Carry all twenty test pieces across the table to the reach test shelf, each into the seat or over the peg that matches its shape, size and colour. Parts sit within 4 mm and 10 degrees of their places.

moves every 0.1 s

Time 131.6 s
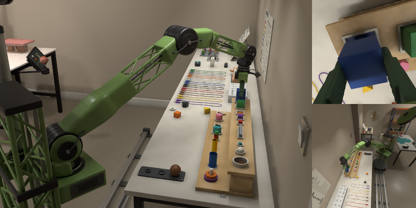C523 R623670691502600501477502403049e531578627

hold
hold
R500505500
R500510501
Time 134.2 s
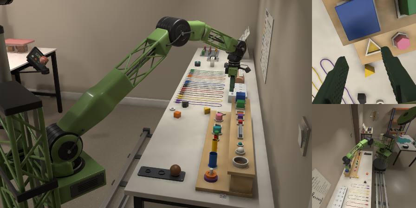C523 R608666697502600501469502405051e521568630

R463527516500508501500
R464529515500508501500
R464531515500507500500
R464531515500507500500
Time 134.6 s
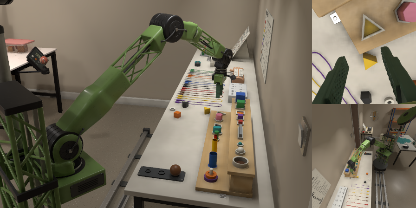C523 R592679704502600501458502409051e514565636

R466531515500507500500
R472529512500506500500
R478525509500504500500
R486519506
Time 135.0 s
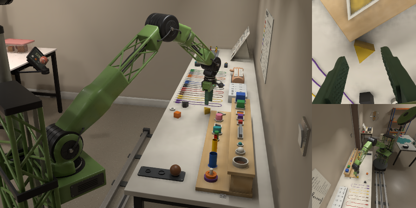C523 R580690709502600501451502413051e510566642

R493512503
R497506501
hold
hold
